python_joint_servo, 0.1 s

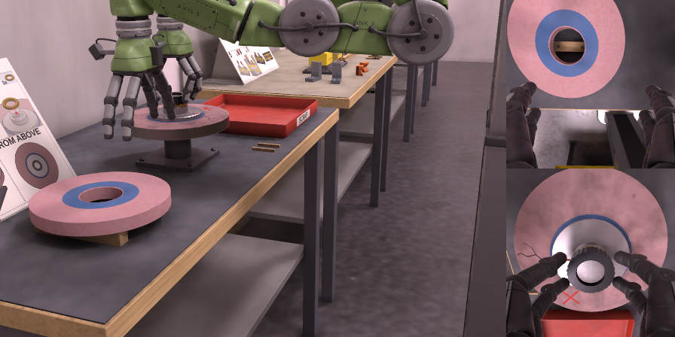R joints -20 47 5 63 114 155 133, 618 -1 160, 0 0 -100, 100 3 0, 57, tips 19 -36 146, 18 37 147, -18 37 147, -18 -37 147. L joints 15 -9 91 31 121 147 -164, 511 311 181, 0 0 -100, 0 -100 0, 126, tips 18 74 147, 18 -74 147, -18 -74 147, -18 74 147. Torso joints 768. Base. Camera -55 1180 439, 36 -88 -33, -93 -37 -2
right.servo_j([-0.351, 0.821, 0.094, 1.099, 1.993, 2.698, 2.319])
right.gripper.move(0.057)
right.move_thumb(0.019, -0.036, 0.146)
right.move_index(0.018, 0.037, 0.147)
right.move_middle(-0.018, 0.037, 0.147)
right.move_ring(-0.018, -0.037, 0.147)
left.servo_j([0.260, -0.155, 1.582, 0.539, 2.104, 2.572, -2.870])
left.gripper.move(0.126)
left.move_thumb(0.018, 0.074, 0.147)
left.move_index(0.018, -0.074, 0.147)
left.move_middle(-0.018, -0.074, 0.147)
left.move_ring(-0.018, 0.074, 0.147)
torso.move(0.768)
base.move(0.000, 0.000, 0.000)

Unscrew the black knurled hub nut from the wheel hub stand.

right.servo_j([-0.351, 0.820, 0.094, 1.099, 1.993, 2.698, 2.318])
right.gripper.move(0.041)
right.move_thumb(0.019, -0.030, 0.146)
right.move_index(0.018, 0.028, 0.146)
right.move_middle(-0.018, 0.029, 0.146)
right.move_ring(-0.018, -0.029, 0.146)
